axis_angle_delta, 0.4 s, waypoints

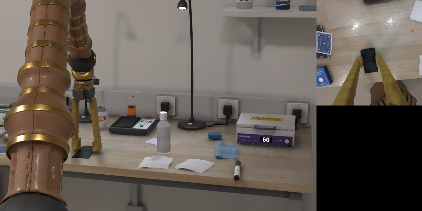R 460 829 22, 0 2 -100, 72 -70 -1, 55. Camera -209 -875 654, 48 84 -26, 87 -50 -1

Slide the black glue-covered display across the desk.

position: -4.9 -4.8 -0.4; rotation: -0.69 0.10 -0.72 1.6
